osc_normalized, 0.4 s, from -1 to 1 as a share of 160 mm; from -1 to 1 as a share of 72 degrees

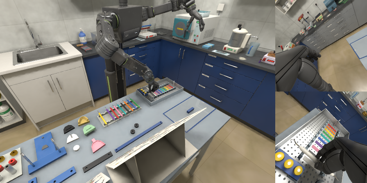R 426 -151 45, -5 -13 -99, 33 93 -14, 5, tips 12 31 104, 20 48 105, 5 49 105, -8 35 47, -18 35 42. L 539 180 439, 0 0 -100, -100 0 0, 81, tips 13 10 103, 18 -89 104, 3 -90 105, -11 -90 102, -24 -88 86. Base. Camera 828 -864 647, -48 64 -60, 80 60 0

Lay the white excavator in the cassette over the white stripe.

[0.006, 0.002, -0.107, 0.000, 0.000, 0.000, 1.00, 0.000, 0.000, 0.000, 0.000, 0.000, 0.000, 0.000, 0.000, 0.000, 0.000, 0.000, 0.000, 0.000, 0.000, 0.000, 0.000, 0.000, 0.000, 0.000, 0.000, 0.000, -1.00, 0.000, 0.000, 0.000, 0.000, 0.000, 0.000, 0.000, 0.000, 0.000, 0.000, 0.000, 0.000, 0.000, 0.000, 0.000, 0.000, 0.000, 0.000]
